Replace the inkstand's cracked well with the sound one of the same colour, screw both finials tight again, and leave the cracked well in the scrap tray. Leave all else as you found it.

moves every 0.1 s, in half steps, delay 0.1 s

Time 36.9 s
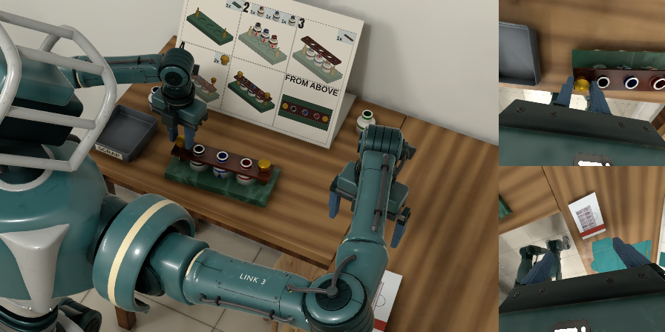C549 R556797470502600500585499448110e535748397 L468836554500600501585500448031e394794560

hold
L500500500500500500497
hold
L500500500500500500497
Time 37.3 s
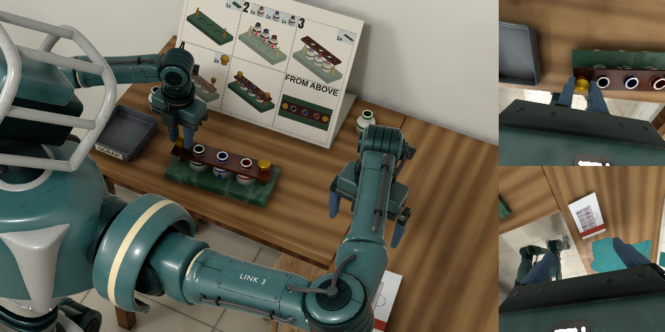C549 R556797470502600500585499448110e535748397 L468836554500600501585500448026e394794560

hold
L500500500500500500497
L500500500500500500497
hold
L500500500500500500497
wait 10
L500500500500496500500
L500500500500484500500
L500500500500474500500
L500500500500470500500
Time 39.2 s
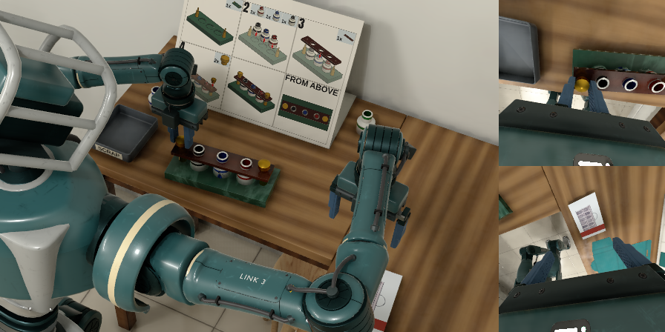C549 R556797470502600500585499448110e535748397 L468836554500600501590500457026e394795560

L500500500500468500500
L500500500500468500500
L500500500500468500500
L500500500500470500497
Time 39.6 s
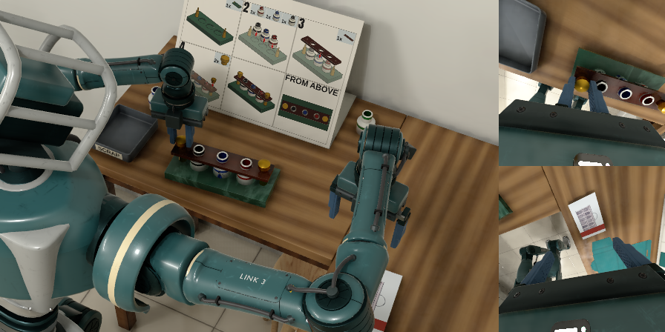C549 R556797470502600500585499448110e535748397 L468836554500600501598500479026e395796559

L500500500500470500500
L500500500500468500500
L500500500500468500500
L500500500500470500500
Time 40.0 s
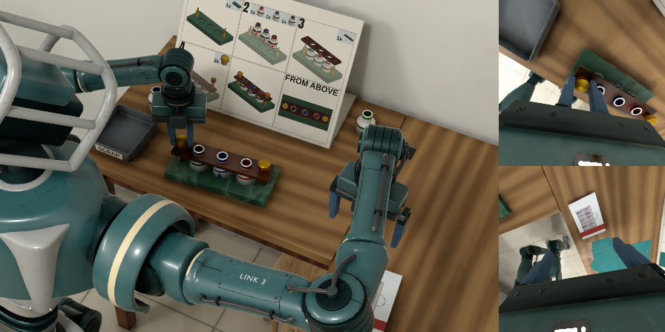C549 R556797470502600500585499448110e535748397 L468836554500600501600500502026e395798558

L500500500500470500500
L500500500500468500500
L500500500500468500500
L500500500500470500500
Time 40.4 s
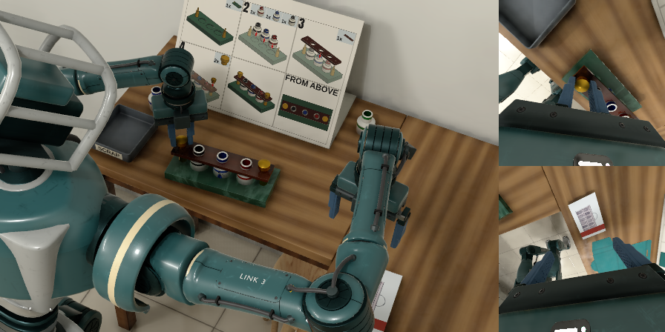C549 R556797470502600500585499448110e535748397 L468836554500600501597500525026e395799558

L500500500500470500500
L500500500500468500500
L500500500500472500500
hold
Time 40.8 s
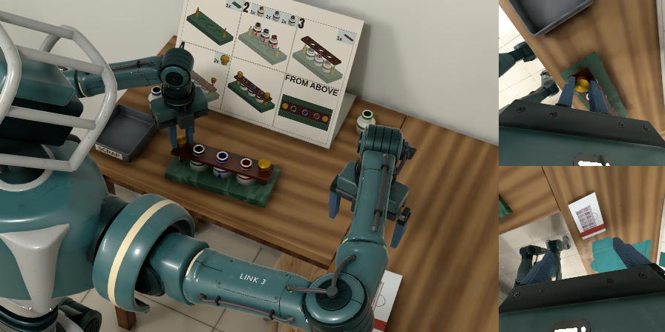C549 R556797470502600500585499448110e535748397 L468836554500600501589500546026e396801557

L500500500500496500500
hold
hold
L500500500500494500500
L500500500500476500500
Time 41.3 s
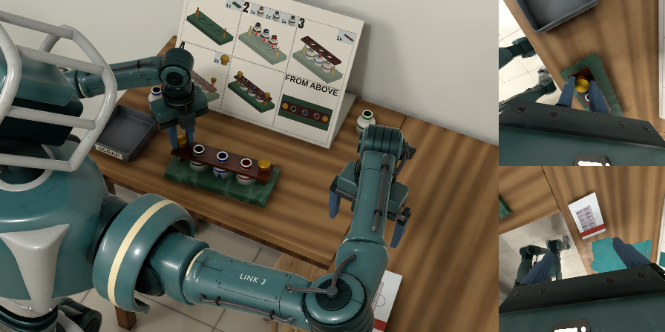C549 R556797470502600500585499448110e535748397 L468836554500600501588500548026e396801557

L500500500500460500500
L500500500500454500500
L500500500500454500500
L500500500500454500500
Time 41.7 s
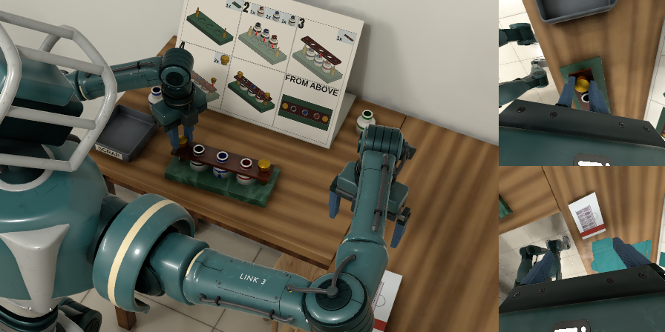C549 R556797470502600500585499448110e535748397 L469836554499600500570500571026e396803555

L500500500500460500500
L500500500500476500500
hold
hold
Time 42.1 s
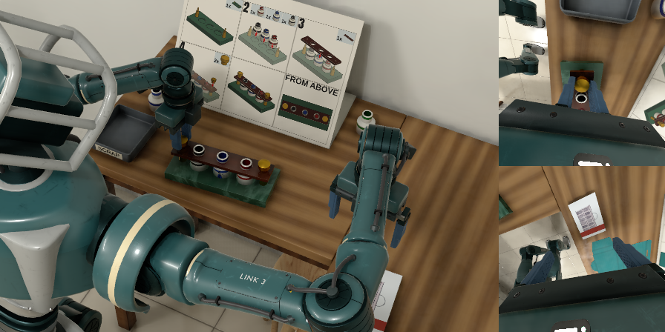C549 R556797470502600500585499448110e535748397 L469836554499600500552500586026e397805554

L500500500500500500515
hold
hold
hold
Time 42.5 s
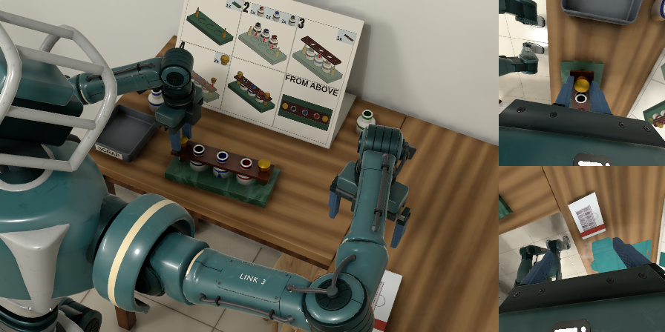C549 R556797470502600500585499448110e535748397 L469836554499600500551500586040e397805554

hold
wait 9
L500500500500508500500
L500500500500530500500
L500500500500552500500
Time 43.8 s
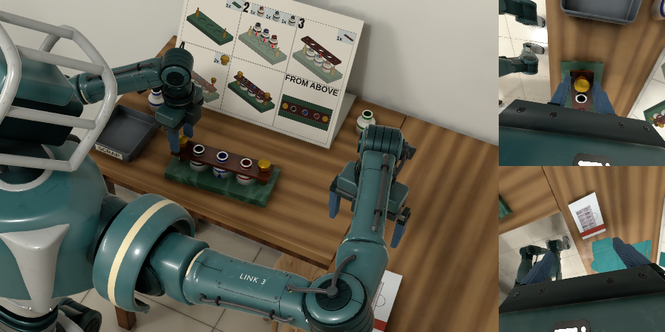C549 R556797470502600500585499448110e535748397 L469836554499600500556500583041e397804554

L500500500500562500500
L500500500500562500500
L500500500500562500500
L500500500500562500500
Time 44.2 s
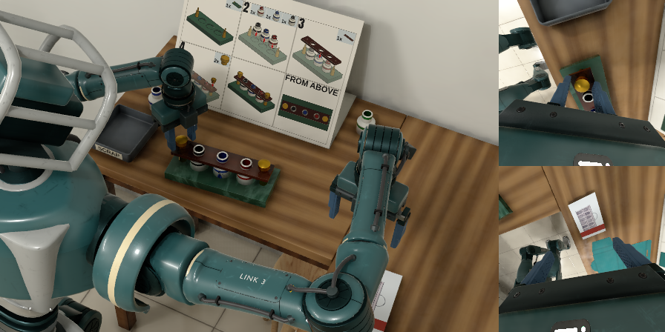C549 R556797470502600500585499448110e535748397 L468836554500600501586500550041e396802556

L500500500500562500500
L500498503500562500500
L500500500500562500500
L500500500500562500500
